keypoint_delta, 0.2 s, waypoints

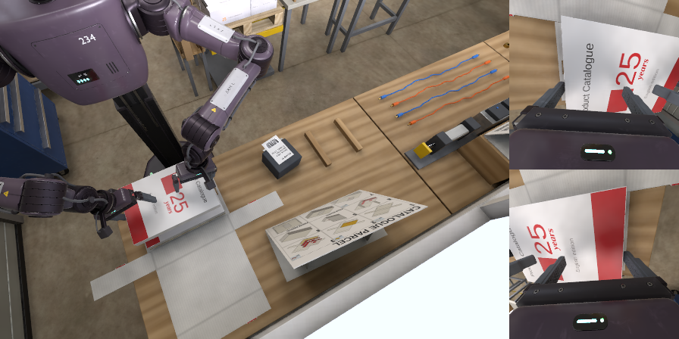R -382 766 198, 26 96 13, -86 29 -42, 110. L -205 765 288, -25 96 -12, -85 -28 -44, 110. Base. Camera 908, 0 91 41, 100 -1 0

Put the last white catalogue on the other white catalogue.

R509497505509489504513502505 L494497497490490495486504492 B500499500
